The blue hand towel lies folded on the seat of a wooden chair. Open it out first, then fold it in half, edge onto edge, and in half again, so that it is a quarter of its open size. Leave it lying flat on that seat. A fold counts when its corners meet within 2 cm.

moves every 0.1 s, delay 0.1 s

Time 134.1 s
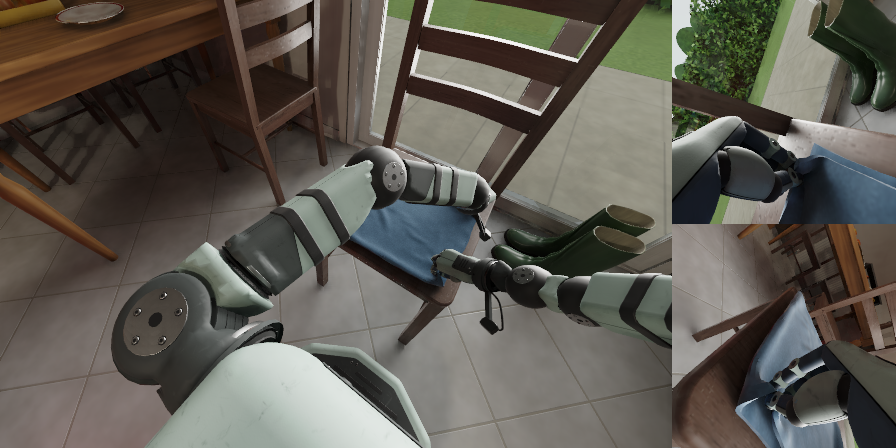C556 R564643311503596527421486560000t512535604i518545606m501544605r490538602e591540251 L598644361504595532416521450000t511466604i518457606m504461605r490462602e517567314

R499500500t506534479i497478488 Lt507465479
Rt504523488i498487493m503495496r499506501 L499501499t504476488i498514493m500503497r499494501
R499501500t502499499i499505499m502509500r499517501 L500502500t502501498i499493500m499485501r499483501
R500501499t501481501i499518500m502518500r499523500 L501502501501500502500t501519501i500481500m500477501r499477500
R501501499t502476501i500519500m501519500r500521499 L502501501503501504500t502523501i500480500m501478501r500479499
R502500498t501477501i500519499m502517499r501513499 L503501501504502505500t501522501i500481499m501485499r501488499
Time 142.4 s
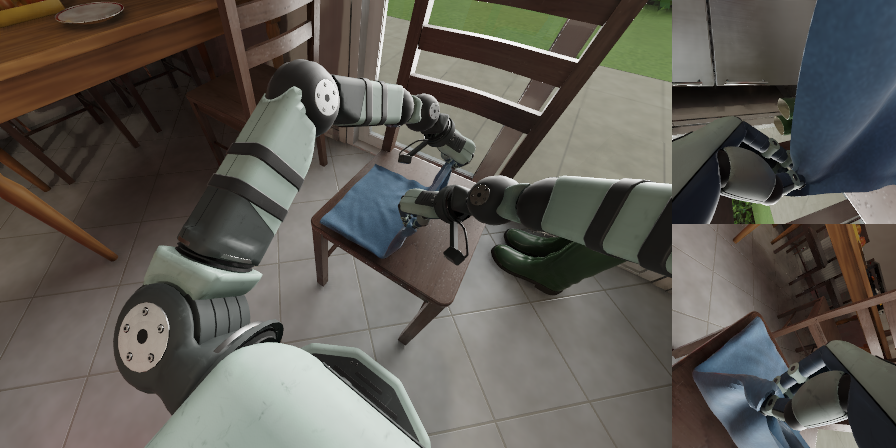C556 R539612330510597521420496560000t513529605i518541605m503540606r489538603e564522253 L574613377530582548416500554000t512468604i518456606m503457605r489462602e489544327

L495497504
hold
R500499498501500500500
hold
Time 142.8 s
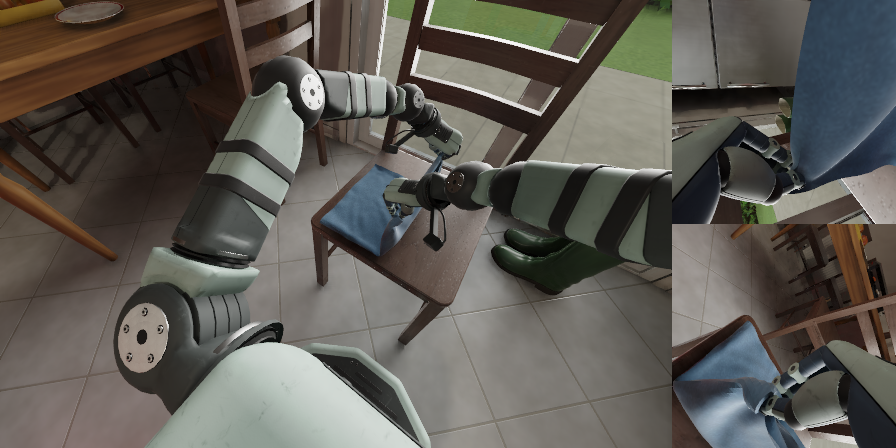C556 R536611332512597521420497560000t513529605i518541605m503540606r489538603e562522253 L571612379532582548417500555000t512468604i518456606m503457605r489462602e488544327

R500499499
hold
hold
L501499498
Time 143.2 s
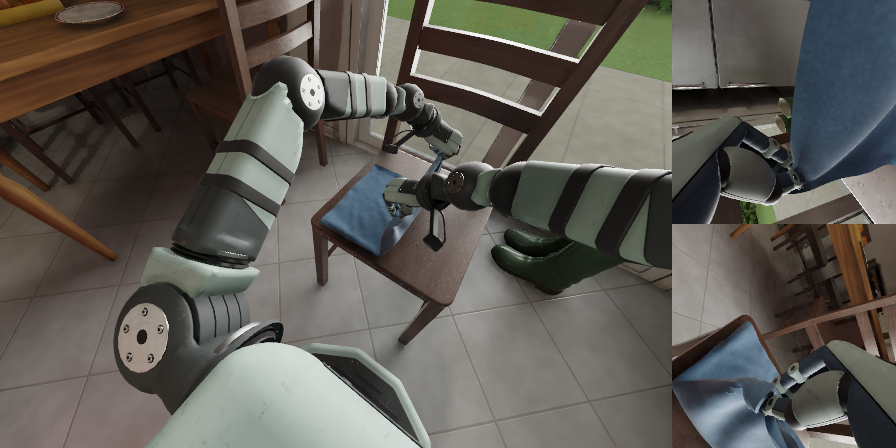C556 R536611332512597521420497560000t513529605i518541605m503540606r489538603e562522253 L571612379532582548416500555000t512468604i518456606m503457605r489462602e488544327

R501499498
hold
hold
hold
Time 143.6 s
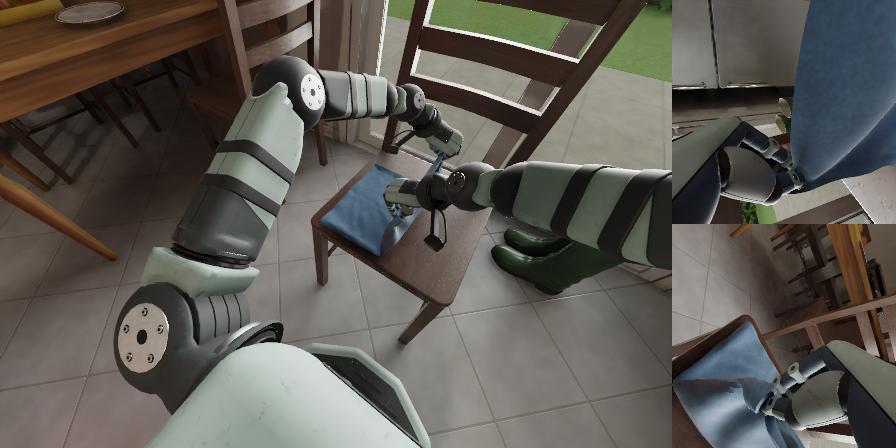C556 R536611332512597521420496560000t513529605i518541605m503540606r489538603e562522253 L571612379532582548416500555000t512468604i518456606m503457605r489462602e488544327

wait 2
R484506509503500501500e501511510 L484506510499500498500
R469515519505501502500e503523519 L469514521497500496500
R463521524506501502500e504532524 L462520527495500495500
R465522523507501501500e503536524 L464522525496500495500
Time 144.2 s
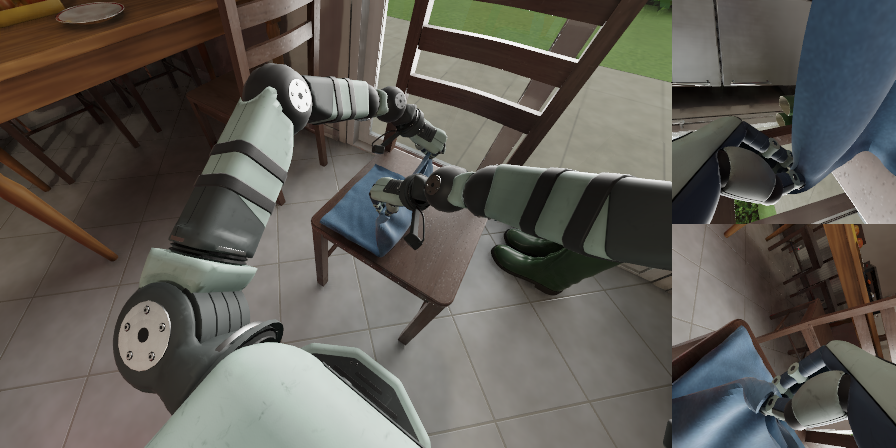C556 R526617339510596527421492560000t513529605i518541605m503540606r489538603e563530259 L561617386535582544417506555000t512468604i518456606m503457605r489462602e481550332

R466523520507500501500e502540524 L466523523497500495500
R469524518506500502500e500541522 L469523521497500495500
R472526517505501502500e498544520 L472524519497500496500
R475527515504501501500e495544517 L475525517497500496500
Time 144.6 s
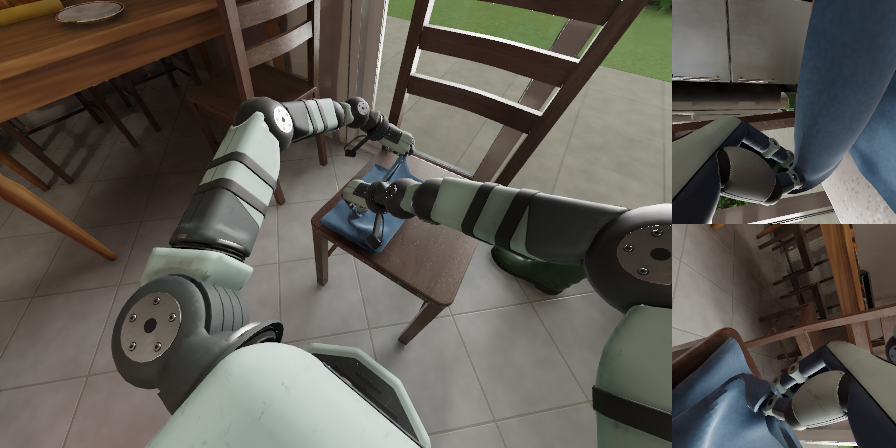C556 R512627348508594534421485560000t513529605i518541605m503540606r489538603e563547268 L547628395541582540417515554000t512468604i518456606m503457605r489462602e473566337

R481525511503500501500e494539513 L481524513
R486523508e494535510 L486523509499500499500
R490521505501500500500e495529506 L491519505
R493518503e496526505 L494518503
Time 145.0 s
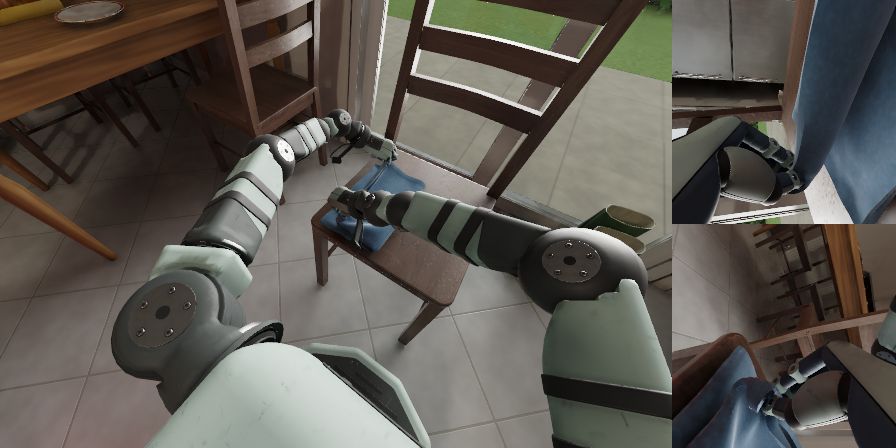C556 R506637352507593537421483559000t513529605i518541605m503540606r489538603e562559272 L540638400543582538418517554000t512468604i518456606m503457605r489462602e473579337

R496510500e499516502 L497509501
hold
R499500498
L501498497
